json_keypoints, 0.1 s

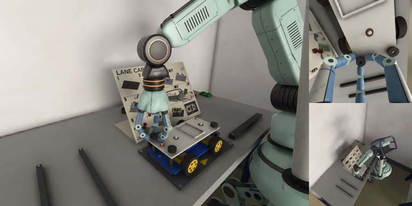R 221 425 94, 0 -1 -100, -65 76 -1, 31, tips 0 -23 146, 20 12 146, -20 12 146. Base. Camera -94 687 360, 71 -60 -37, -64 -77 0
{"arm": {"points": [220.9, 425.4, 213.6, 237.3, 405.4, 93.7, 204.6, 443.9, 93.5], "thumb": [0.0, -23.2, 146.1], "index": [20.2, 11.7, 146.3], "middle": [-20.2, 11.6, 146.3]}, "base": [0.0, 0.0, 0.000]}

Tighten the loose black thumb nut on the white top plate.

{"arm": {"points": [221.1, 426.2, 213.6, 245.2, 416.8, 93.7, 197.8, 434.3, 93.5], "thumb": [0.0, -23.3, 146.1], "index": [19.6, 11.0, 146.1], "middle": [-19.6, 11.2, 146.1]}, "base": [0.0, 0.2, 0.000]}
